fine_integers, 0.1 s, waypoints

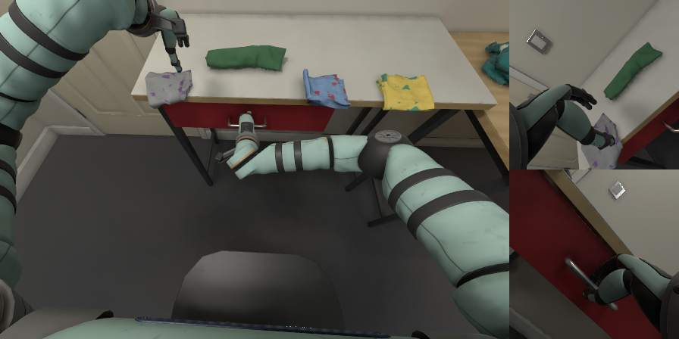R 590 56 752, 58 0 -82, 82 0 58, 10, tips 13 29 104, 18 50 105, 4 53 105. L 598 192 982, 13 0 -99, -99 0 -13, 60, tips 12 -3 105, 18 -76 105, 3 -76 105. Base. Head 3 50. Camera 193 5 1244, 43 3 -90, 5 -100 -1
58950,5620,75160,18677,18712,5981,1041,1296,2873,10411,1779,5033,10528,362,5314,10504,59775,19238,98190,-21590,21495,-1420,5999,1236,-308,10453,1814,-7580,10504,336,-7554,10490,0,0,0,510,8721

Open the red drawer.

58953,5624,75155,18676,18712,5981,363,1296,3170,10410,1779,4558,10523,362,4854,10505,59758,19189,98211,-21454,21675,-1396,6039,1238,-274,10450,1810,-7601,10503,341,-7520,10492,-50,78,1,473,8721
